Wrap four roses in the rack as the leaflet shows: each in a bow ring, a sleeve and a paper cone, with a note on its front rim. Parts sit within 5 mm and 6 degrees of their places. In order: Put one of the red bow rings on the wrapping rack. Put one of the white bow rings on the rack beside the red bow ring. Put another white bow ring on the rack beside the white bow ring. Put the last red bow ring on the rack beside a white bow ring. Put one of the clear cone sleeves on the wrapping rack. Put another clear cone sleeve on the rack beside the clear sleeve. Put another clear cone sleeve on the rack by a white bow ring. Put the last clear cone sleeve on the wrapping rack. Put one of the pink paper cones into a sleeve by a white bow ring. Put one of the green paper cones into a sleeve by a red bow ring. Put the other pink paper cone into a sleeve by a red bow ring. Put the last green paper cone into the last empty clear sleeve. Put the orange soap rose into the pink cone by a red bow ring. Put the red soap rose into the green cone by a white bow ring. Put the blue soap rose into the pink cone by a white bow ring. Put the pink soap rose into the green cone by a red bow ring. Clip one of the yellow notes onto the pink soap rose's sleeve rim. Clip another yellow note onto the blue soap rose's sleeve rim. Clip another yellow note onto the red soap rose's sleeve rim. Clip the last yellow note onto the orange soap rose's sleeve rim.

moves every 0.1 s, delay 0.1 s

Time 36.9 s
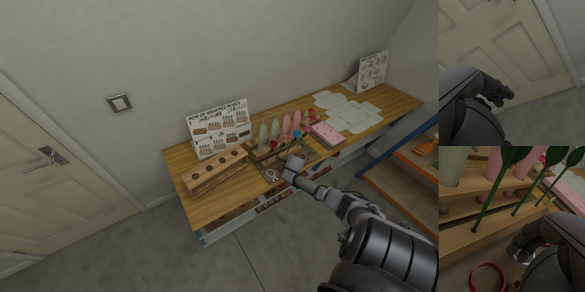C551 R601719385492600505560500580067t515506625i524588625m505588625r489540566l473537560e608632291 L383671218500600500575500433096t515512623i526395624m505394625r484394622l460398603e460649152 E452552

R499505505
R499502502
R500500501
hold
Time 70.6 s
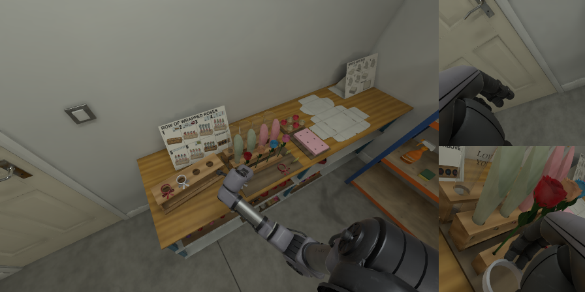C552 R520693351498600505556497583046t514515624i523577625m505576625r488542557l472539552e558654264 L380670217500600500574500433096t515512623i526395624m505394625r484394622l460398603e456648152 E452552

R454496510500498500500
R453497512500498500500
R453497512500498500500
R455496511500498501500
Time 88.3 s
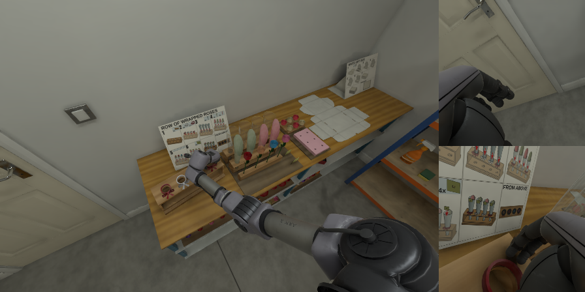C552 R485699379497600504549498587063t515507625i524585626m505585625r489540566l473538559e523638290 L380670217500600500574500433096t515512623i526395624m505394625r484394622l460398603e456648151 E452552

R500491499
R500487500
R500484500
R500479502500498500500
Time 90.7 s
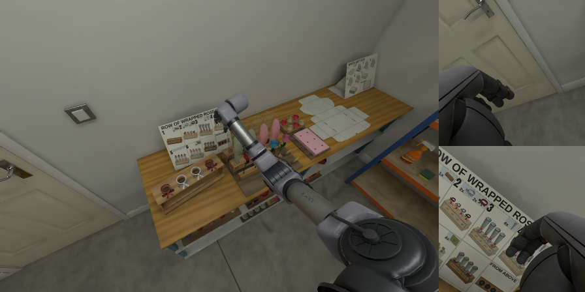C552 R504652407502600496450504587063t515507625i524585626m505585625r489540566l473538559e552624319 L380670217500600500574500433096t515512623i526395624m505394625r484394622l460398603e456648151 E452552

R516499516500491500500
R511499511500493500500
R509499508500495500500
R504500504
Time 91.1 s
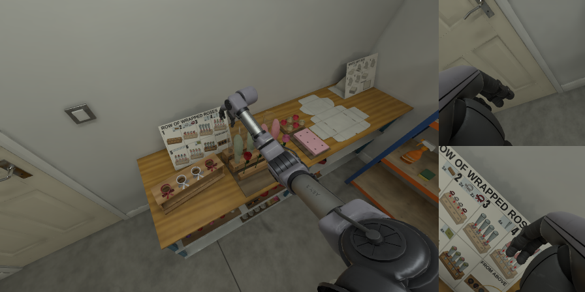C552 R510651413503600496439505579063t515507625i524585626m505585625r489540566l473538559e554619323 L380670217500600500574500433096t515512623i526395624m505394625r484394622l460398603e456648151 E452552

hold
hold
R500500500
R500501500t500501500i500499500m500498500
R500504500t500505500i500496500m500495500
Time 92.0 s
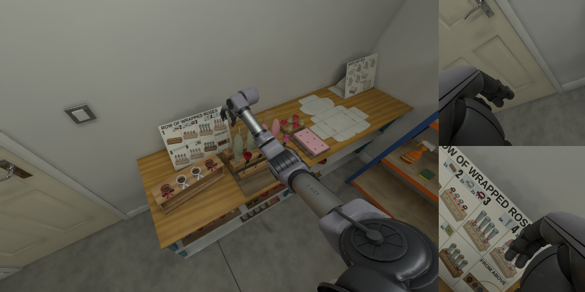C552 R511654414503600496439505579047t515515625i523577626m505577625r489540566l473538559e554619323 L380670217500600500574500433096t515512623i526395624m505394625r484394622l460398603e456648151 E452552

R500510500t500509500m500495500
R500510500t500503500i500495500m500496500
R500510501m500499500
R500511501t500504499i500496499m500497499r500500499l500500499
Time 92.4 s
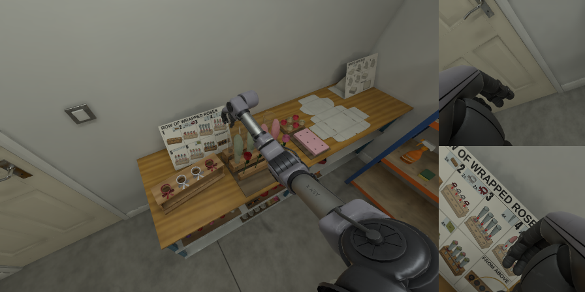C552 R511658414503600496439505579027t515526625i522567626m505567625r489540566l473538559e553620322 L380670217500600500574500433096t515512623i526395624m505394625r484394622l460398603e456648151 E452552

R499510500t500502500i500500499m500499500r500500501l500500501
R500510500t500502500r500500501l500500501
R500509500i500501500
R500509500
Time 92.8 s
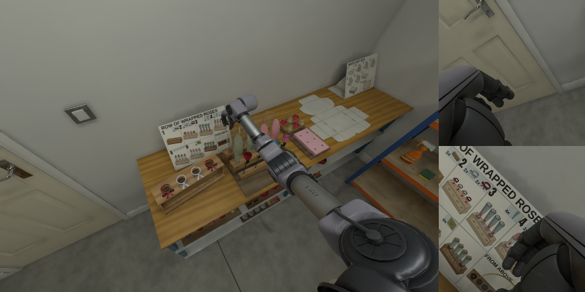C552 R511663414502600496439505579023t515528624i522566625m505566625r489540566l473538560e553620322 L380670217500600500574500433096t515512623i526395624m505394625r484394622l460398603e456648151 E452552

R500508500
R500505500
hold
hold
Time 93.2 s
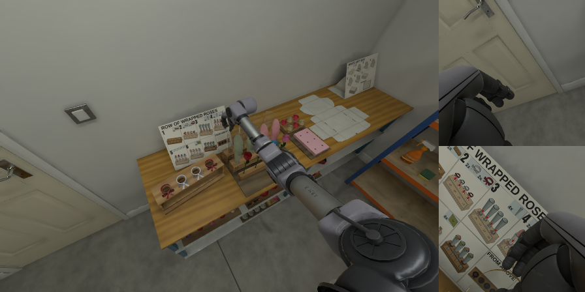C552 R511666414503600496439505579023t515528624i522566625m505566625r489540566l473538560e552621321 L380670217500600500574500433096t515512623i526395624m505394625r484394622l460398603e456648151 E452552

Rt500502500m500498500
Rt500505500i500496500m500495500
Rt500505500m500495500
Rt500505500i500496500m500495500
Rt500505500i500496500m500495500
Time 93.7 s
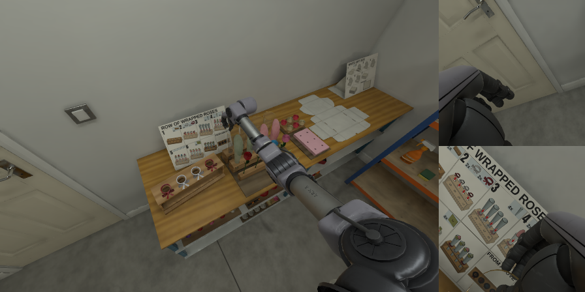C552 R511666414503600496439505579014t515533624i522562625m505561625r489540566l473538560e552621321 L380670217500600500574500433096t515512623i526395624m505394625r484394622l460398603e456648151 E452552

Rt500504500i500496500m500495500
Rt500505500i500496500m500495500
Rt500505500i500496500m500495500
Rt500505500i500496500m500495500
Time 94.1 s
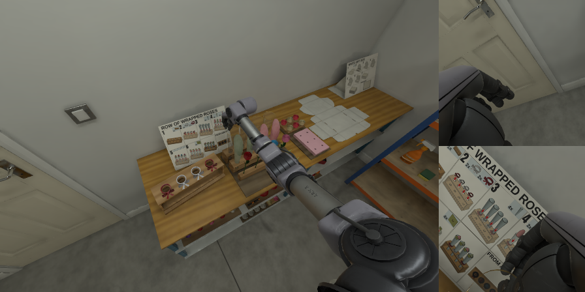C552 R511666414503600496439505579003t515538625i521557625m505555625r489540566l473538560e552621321 L380670217500600500574500433096t515512623i526395624m505394625r484394622l460398603e456648151 E452552

Rt500504500i500496500
Rt500501500i500495500m500499500
Rt500504498i500499499m500498498l500500499
Rt501509497i500498499m500496498r500500498l500500498
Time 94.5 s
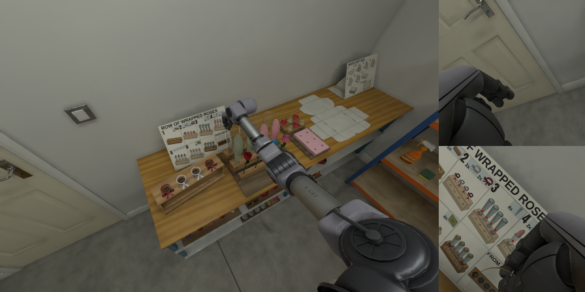C552 R511666414502600496439505579000t515540625i521554626m505552626r489540566l473538560e552621321 L380670217500600500574500433096t515512623i526395624m505394625r484394622l460398603e456648151 E452552

Rt501513495i500497498m500495497r500500497l500500497
Rt501511496m500495498r500500497
Ri500495498r500500497l500500498
Rr500500497l500500498
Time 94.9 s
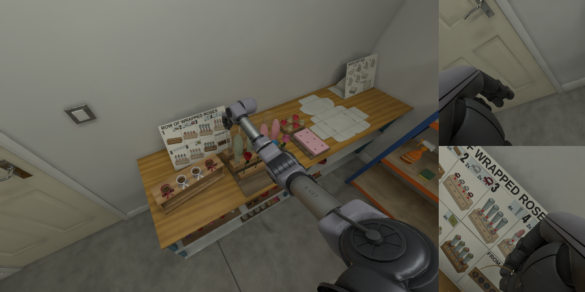C552 R511666414503600496439505579000t515542624i521555625m505551625r489540563l473538557e552621321 L380670217500600500574500433096t515512623i526395624m505394625r484394622l460398603e456648151 E452552

Rr500500497l500500498
hold
Rr500501497l500501498
hold
R500499500
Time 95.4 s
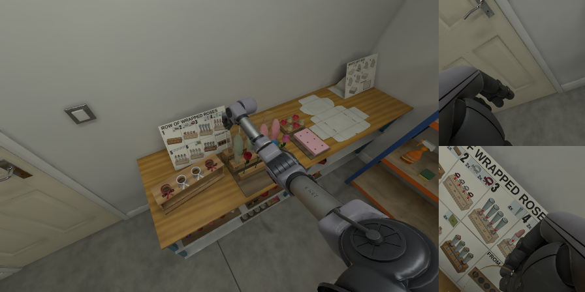C552 R511666414503600496439505579000t515542624i521555625m505551625r488541559l473538554e552621321 L380670217500600500574500433096t515512623i526395624m505394625r484394622l460398603e456648151 E452552

R500496500r500501498l500501498
R500493500
R501489500
R501486500
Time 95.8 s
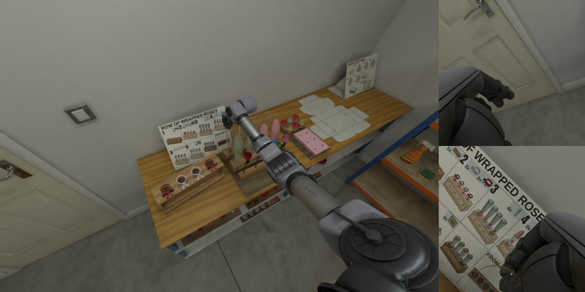C552 R511664414503600496439505579000t515542624i521555625m505551625r488542556l472539552e552621322 L380670217500600500574500433096t515512623i526395624m505394625r484394622l460398603e456648151 E452552

R501484500
R500481500
R500478500
R500474500
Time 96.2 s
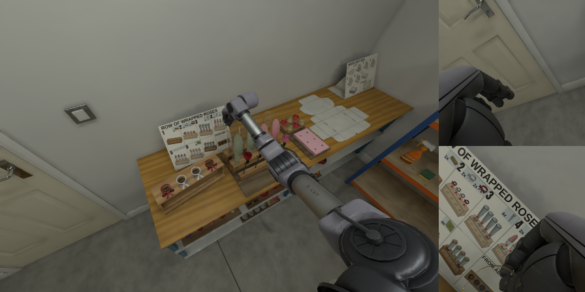C552 R511656414503600496439504579000t515542624i521555625m505551625r488542556l472540552e554619323 L380670217500600500574500433096t515512623i526395624m505394625r484394622l460398603e456648151 E452552

R500471500
R500470500
R498470500
R496471497
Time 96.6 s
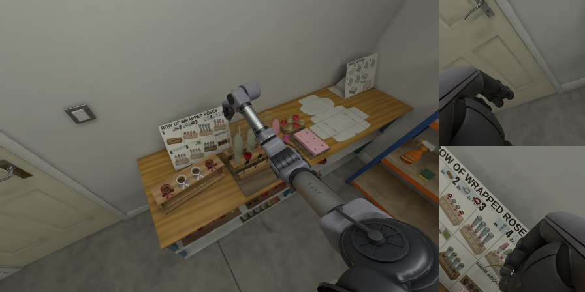C552 R511646414502600496439504579000t515542624i521555625m505551625r488542556l472540552e554617325 L380670217500600500574500433096t515512623i526395624m505394625r484394622l460398603e456648151 E452552

R488476492499499500500
R481482485
R475488481500498500500
R473492479
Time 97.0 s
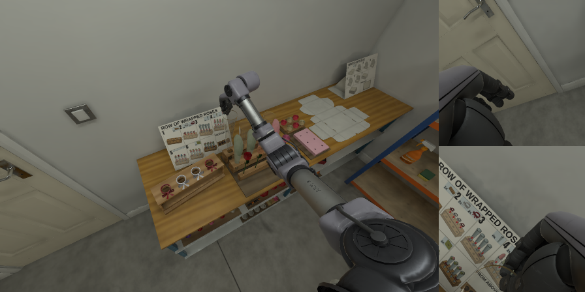C552 R505634409502600496438505578000t515542624i521555625m505551625r488542556l472540552e550616325 L380670217500600500574500433096t515512623i526395624m505394625r484394622l460398603e456648151 E452552

R471494478500498500500
R471494478499498500500
R472495477499498500500
R471495477500498500500
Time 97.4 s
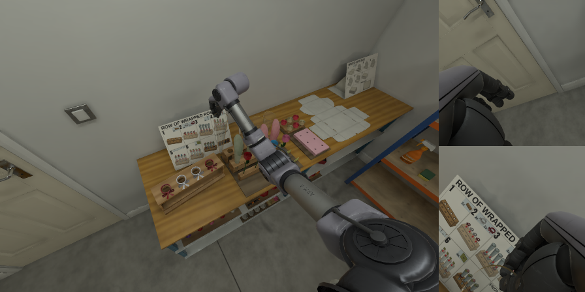C552 R493632400503600496436505576000t515542624i521555625m505551625r488542556l472540552e542619321 L380670217500600500574500433096t515512623i526395624m505394625r484394622l460398603e456648151 E452552

R470496476500498500500t501509497i500494498r500501499l500501499
R469497476500498500500
R469499476500498500500
R469499474499498500500
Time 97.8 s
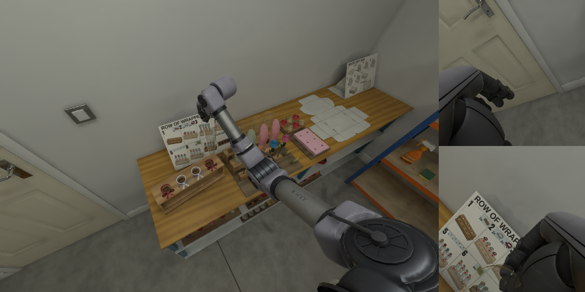C552 R482630391503600497434504575000t515542624i521554625m505551625r488543555l472540551e534622317 L380670217500600500574500433096t515512623i526395624m505394625r484394622l460398603e456648152 E452552

R469500474499498499500
R468500475500497499500
R467500474500497500500
R467500474500498500500
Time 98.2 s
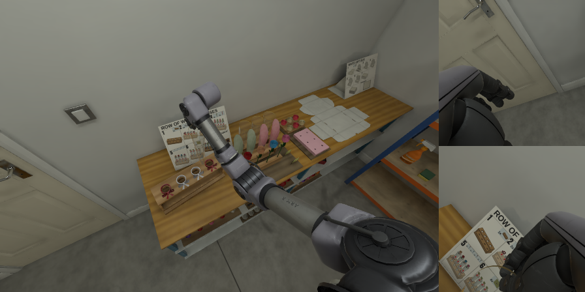C552 R466630378503600496431505572000t515542624i521554625m505551625r488543555l472540551e519624307 L380670217500600500574500433096t515512623i526395624m505394625r484394622l460398603e456648151 E452552

R467500474500498500500
R468500475500498500500
R469501475500498500500
R467501474500498500500
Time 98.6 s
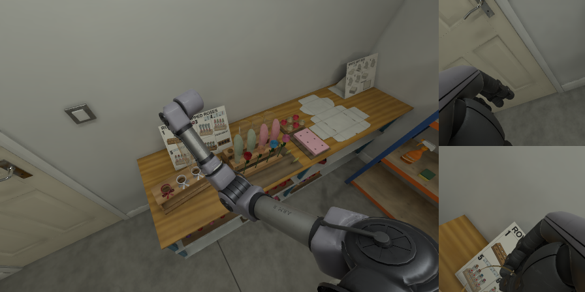C552 R454630369503600497429505570000t515542624i521554625m505551625r488543555l472540551e511623300 L380670217500600500574500433096t515512623i526395624m505394625r484394622l460398603e456648152 E452552

R467501473500498500500
R469501474500498500500
R470501476500498500500
R473501479500498500500
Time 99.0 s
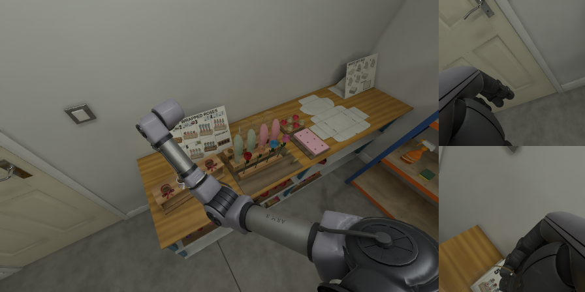C552 R440630357503600497427505568000t515542624i521554625m505551625r488543555l472540551e501621290 L380670217500600500574500433096t515512623i526395624m505394625r484394622l460398603e456648152 E452552

R476500481500498501500
R479500483500498501500
R483501486
R485500489500499500500
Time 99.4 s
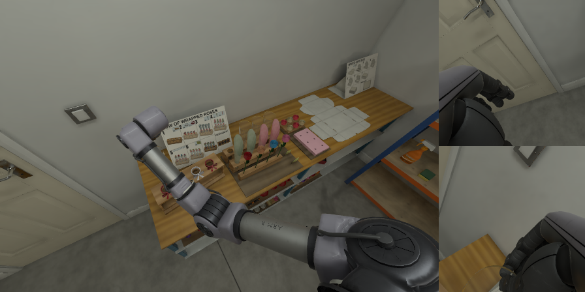C552 R429631348503600497425504566000t515542624i521554625m505551625r488543555l472540551e494618282 L380670217500600500574500433096t515512623i526395624m505394625r484394622l460398603e456648152 E452552

R489500491
R493500494
R497500497
R499500499
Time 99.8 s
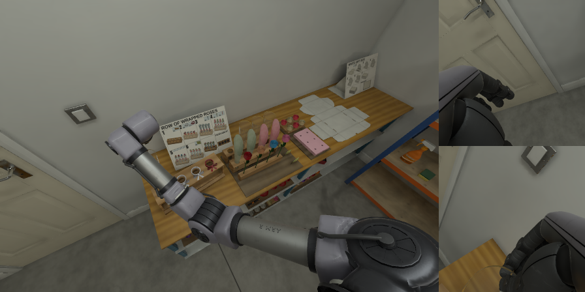C552 R424631345503600497425505565000t515542624i521554625m505551625r488543555l472540551e492617280 L380670217500600500574500433096t515512623i526395624m505394625r484394622l460398603e456648151 E452552

hold
hold
R500502500500498500500
R499504500500497500500
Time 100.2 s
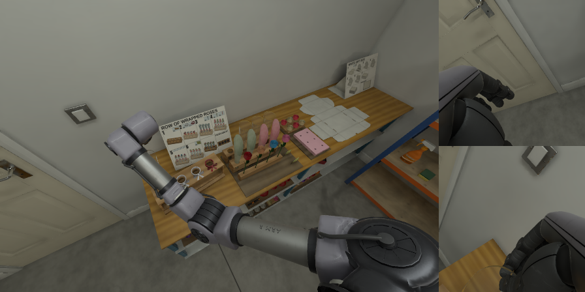C552 R424631345503600497424504565000t515542624i521554625m505551625r488543555l472540551e492617280 L380670217500600500574500433096t515512623i526395624m505394625r484394622l460398603e456648151 E452552

R499506499501497500500
R500508499501496501500
R500509499501495501500
R499510500501496500500
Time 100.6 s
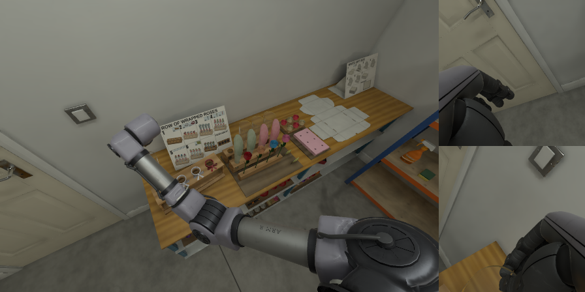C552 R424634345503600498420503560000t515542624i521554625m505551625r488543555l472540551e493619280 L380670217500600500574500433096t515512623i526395624m505394625r484394622l460398603e456648151 E452552

R499512499500496500500
R500515499500497500500
R501518500
R500519500
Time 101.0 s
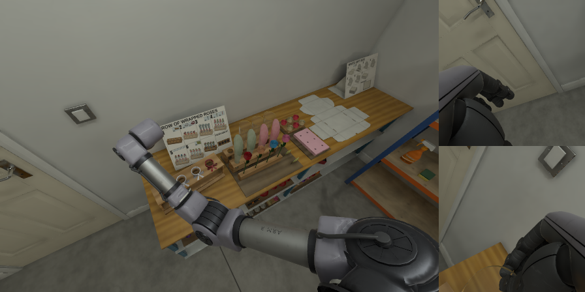C552 R424639344503600499418503557000t515542624i521554625m505551625r488543555l472540551e494620280 L380670217500600500574500433096t515512623i526395624m505394625r484394622l460398603e456648151 E452552

R500520500500500501500
R500520500
R499518500
R499516500
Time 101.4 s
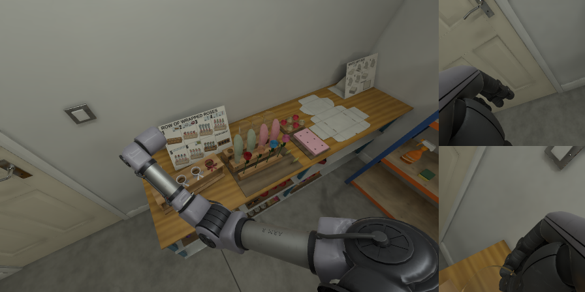C552 R424648344502600499418503557000t515542624i521554625m505551625r488543555l472540551e496623278 L380670217500600500574500433096t515512623i526395624m505394625r484394622l460398603e456648151 E452552

R500512500
R501509500
R500505500
hold
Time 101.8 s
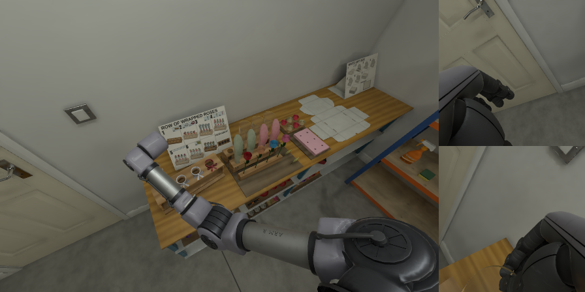C552 R424653344502600499418502557000t515542624i521554625m505551625r488543555l472540551e498625278 L380670217500600500574500433096t515512623i526395624m505394625r484394622l460398603e456648151 E452552

hold
hold
R500501500
R500503500
R500505500
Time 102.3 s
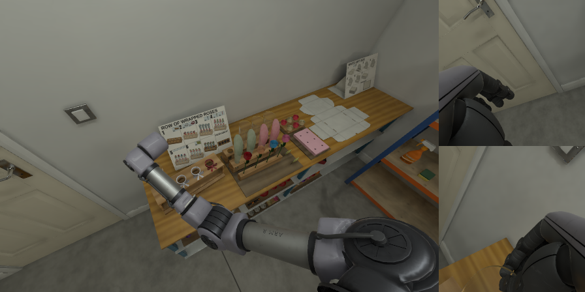C552 R424653344502600499418502557000t515542624i521554625m505551625r488543555l472540551e498625278 L380670217500600500574500433096t515512623i526395624m505394625r484394622l460398603e456648151 E452552

R500506500
R501506500
R501505500
R500505500
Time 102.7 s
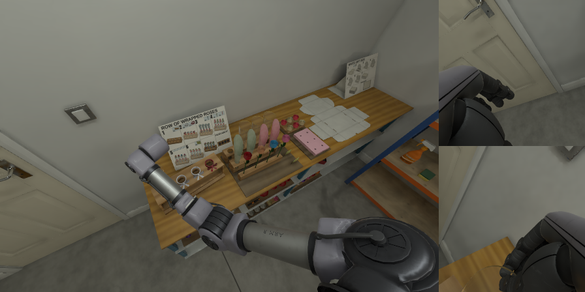C552 R424656344502600499418502557000t515542624i521554625m505551625r488543555l472540551e498626278 L380670217500600500574500433096t515512623i526395624m505394625r484394622l460398603e456648151 E452552

R500505500
R500506500
R500506500t500508497
R500505500
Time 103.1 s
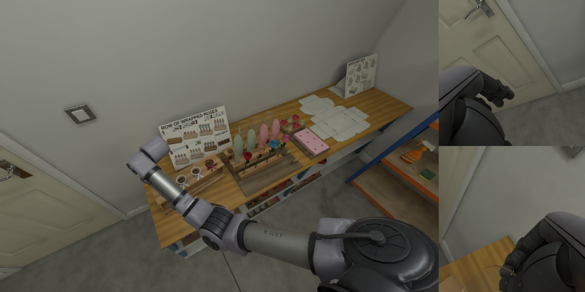C552 R424658344502600499418502557000t515542624i521554625m505551625r488543555l472540551e499626277 L380670217500600500574500433096t515512623i526395624m505394625r484394622l460398603e456648151 E452552

R500505500
R500505500
R500505500
R500505500
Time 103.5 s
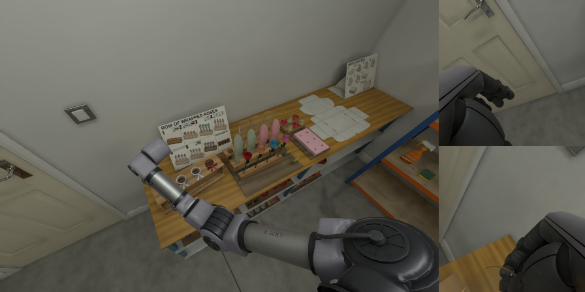C552 R424660344502600499418502557000t515541624i521554625m505551625r488543555l472540551e499627277 L380670217500600500574500433096t515512623i526395624m505394625r484394622l460398603e456648151 E452552

R500506500
R500506500
R500506500
R500505500
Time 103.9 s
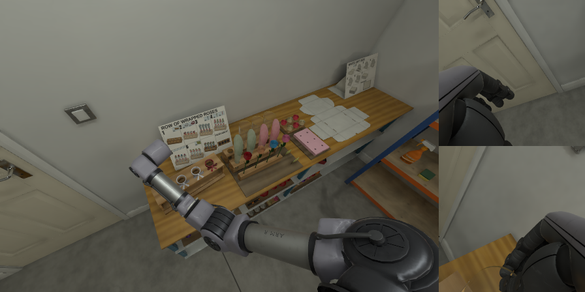C552 R424663344502600499418502557000t515541624i521554625m505551625r488543555l472540551e500627277 L380670217500600500574500433096t515512623i526395624m505394625r484394622l460398603e456648151 E452552

R500505500
R501500500
hold
hold
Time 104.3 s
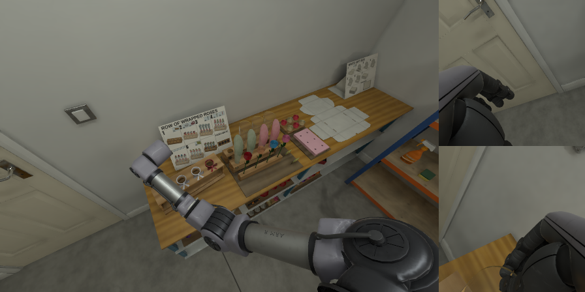C552 R424663345502600499418502557000t515542624i521554625m505551625r488543555l472540551e500628277 L380670217500600500574500433096t515512623i526395624m505394625r484394622l460398603e456648151 E452552

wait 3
Rt501505499i500497499m500498499
Rt500501500i500499500m500499500
Rt500499500i500501500m500501500
hold
Rt500499500i500501500m500501500
Ri500502500m500502500
Rt500495500i500505500m500505500
Rt500492500i501508500m500510500r500498504l500498504
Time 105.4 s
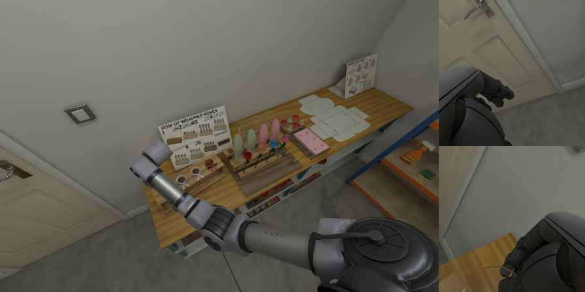C552 R424663345502600499418502557000t515539625i521556625m505553626r488543555l472540551e500628277 L380670217500600500574500433096t515512623i526395624m505394625r484394622l460398603e456648151 E452552

Rt500490500i501510500m500512500r500497506l501497505
Ri501506500m500508500r500498508l501498506
Rt500496500i500502500l500499504
Rr500500504l500500503
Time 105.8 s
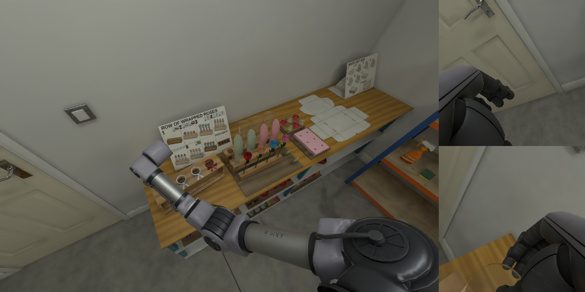C552 R424663345502600499418502557021t515530625i522566625m505565625r489540562l473538556e500628277 L380670217500600500574500433096t515512623i526395624m505394625r484394622l460398603e456648151 E452552

Rl500500502
hold
R500498500r500500501
R500493500
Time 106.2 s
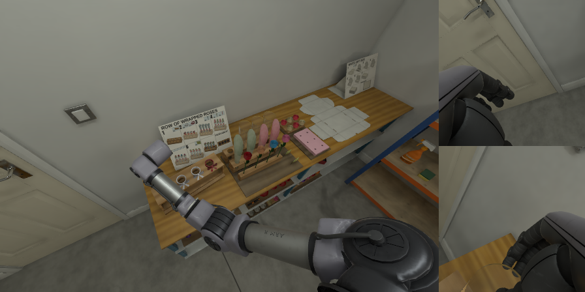C552 R424663345502600499418502557022t515528625i522566625m505566625r489540566l473537559e500628277 L380670217500600500574500433096t515512623i526395624m505394625r484394622l460398603e456648151 E452552

R500488500
R500484500
R501482501
R502479502
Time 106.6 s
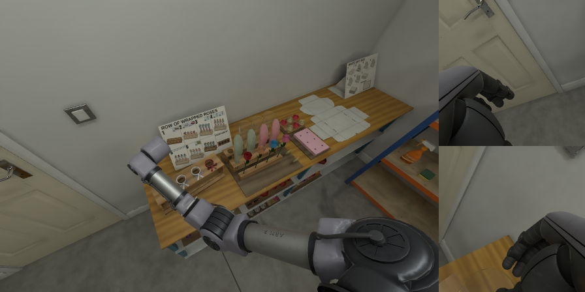C552 R424658345502600499418502557022t515528625i522566625m505566625r489540566l473537559e499627277 L380670217500600500574500433096t515512623i526395624m505394625r484394622l460398603e456648151 E452552

R508481506
R518487513
R528493521500501499500
R534497526
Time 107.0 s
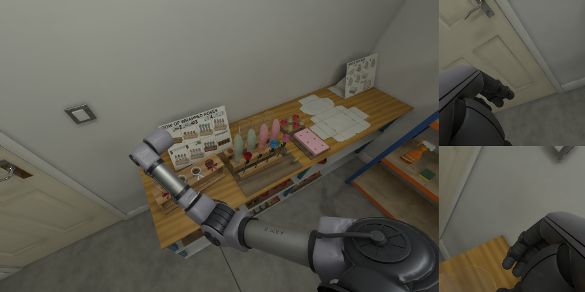C552 R429651349502600499418502557022t515528625i522566625m505566625r489540566l473537559e500626280 L380670217500600500574500433096t515512623i526395624m505394625r484394622l460398603e456648151 E452552

R538499529500502500500
R539500530
R539500529500501500500
R540500530500501500500
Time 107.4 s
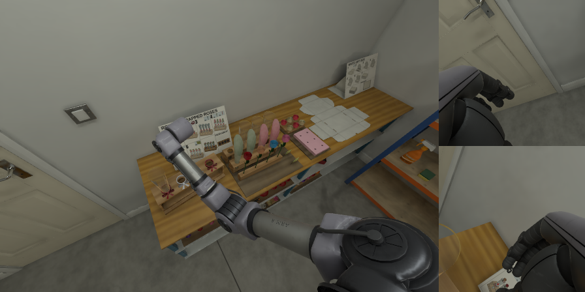C552 R445650361502600499419502559022t515528625i522566625m505566625r489540566l473537559e510630289 L380670217500600500574500433096t515512623i526395624m505394625r484394622l460398603e456648151 E452552

R541500530500502500500
R540500529
R540500530500502500500
R540500530
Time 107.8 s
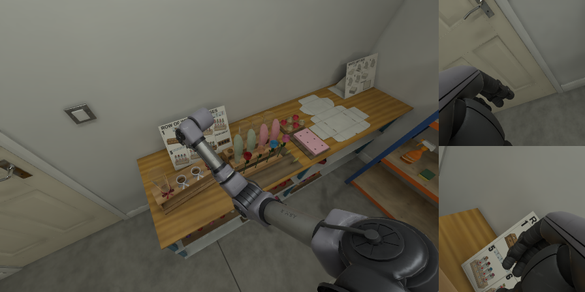C552 R463650373502600499420502560022t515528625i522566625m505566625r489540566l473537559e523633299 L380670217500600500574500433096t515512623i526395624m505394625r484394622l460398603e456648151 E452552

R540500530
R540499529500502500500
R540499529
R539500529500502500500
